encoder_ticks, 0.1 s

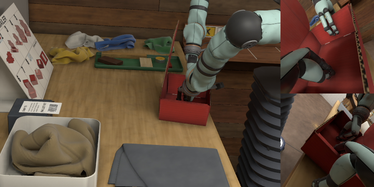R joints 105 50 -135 113 15 0 69, 391 -126 35, -1 -7 -100, 16 98 -7, 60, tips 12 4 104, 18 77 105, 3 77 105. L joints 90 43 -118 103 9 -7 92, 425 35 13, -8 -15 -99, -45 89 -10, 0, tips 11 -41 102, 17 -38 104, 3 -38 102. Torso joints 259. Base. Camera 615 1386 645, -2 -92 -40, -100 -1 7
3246,2616,507,3337,2214,2053,2830,60,12,4,104,18,77,105,3,77,105,3077,2541,704,3215,2155,1968,3091,0,11,-41,102,17,-38,104,3,-38,102,259,0,0,2048

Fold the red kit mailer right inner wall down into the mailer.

3266,2601,482,3336,2221,2059,2836,47,13,4,104,18,73,106,3,73,106,3064,2536,705,3203,2151,1972,3088,0,17,-63,89,16,-22,95,4,-32,100,259,0,0,2048
